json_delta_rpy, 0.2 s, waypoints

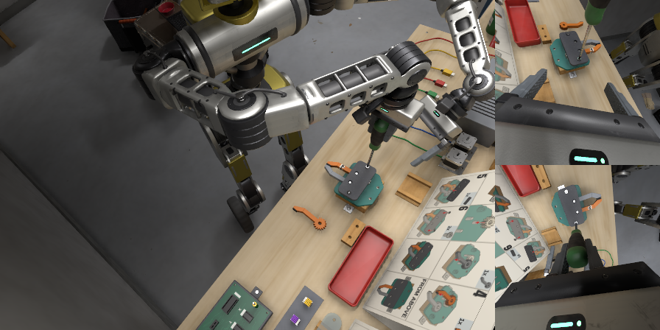R 394 142 229, -3 1 -100, -96 -27 3, 29. L 410 227 118, -13 -75 -65, -99 17 0, 110. Base. Camera 661 -258 881, -49 14 -86, 50 85 -15

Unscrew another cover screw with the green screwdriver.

{"right": {"position": {"x": -0.3, "y": -1.8, "z": -4.0}, "rotation": {"roll": 0.0, "pitch": 0.0, "yaw": 30.0}, "grip": 0.00}, "left": {"position": {"x": 0.4, "y": -0.1, "z": -0.5}}, "base": {"forward": -0.2, "left": 0.0, "turn_left": 0.0}}
